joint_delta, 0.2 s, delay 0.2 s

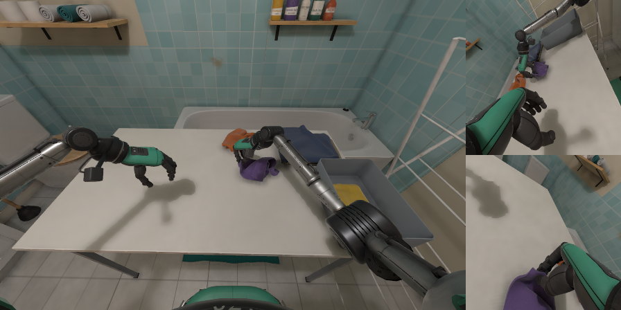R joints 44 11 -34 67 47 -64 -29, 592 -36 56, 1 1 -100, 62 79 2, 0, tips 16 36 124, 21 50 126, 7 51 126, -13 47 121, -28 49 109. L joints 22 66 -23 116 88 -66 -32, 416 229 160, -1 -1 -100, -46 89 0, 47, tips 15 -16 125, 21 -78 125, 4 -78 125, -12 -78 122, -28 -80 109. Torso joints 314. Base. Head 0 41. Camera 110 0 573, 71 0 -70, 0 -100 0

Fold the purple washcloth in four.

R498512504534500478516500t506541476i497474486m498486493r500500500l500501500 L508493498494504491520492t500492499i500503500m500502500r499500500l500502500 B500500500
